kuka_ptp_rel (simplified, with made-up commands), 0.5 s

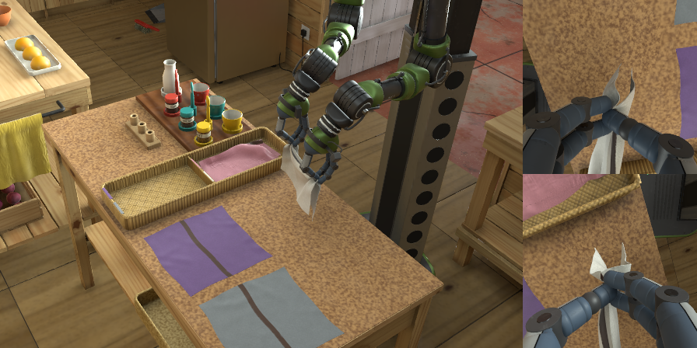R joints -57 14 84 -31 -76 -125, 404 174 183, -4 0 -100, -100 -6 4, 0, tips 0 -2 141, 12 3 144, -12 6 145. L joints 30 -17 118 19 -64 152, 392 354 184, 2 1 -100, 100 6 2, 0, tips 0 2 141, 12 -7 145, -12 -4 144. Torso joints 806. Base. Camera 904 1536 1183, -23 -75 -61, -96 26 3

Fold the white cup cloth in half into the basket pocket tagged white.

R: PTP_REL {A1 0.45, A2 -0.61, A3 0.93, A4 0.36, A5 0.11, A6 -0.43}
L: PTP_REL {A1 -1.05, A2 -0.26, A3 0.44, A4 -0.92, A5 0.23, A6 1.06}
SET_base({forward 0.2, left 1.5, turn_left 0.02})
